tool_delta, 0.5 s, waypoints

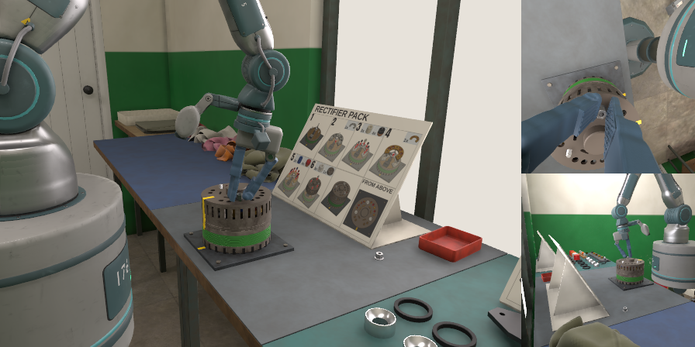R -48 264 781, -23 97 1, -97 -23 1, 11. Camera 399, 0 27 96, 100 0 0

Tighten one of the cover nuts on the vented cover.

R497504500500491541497
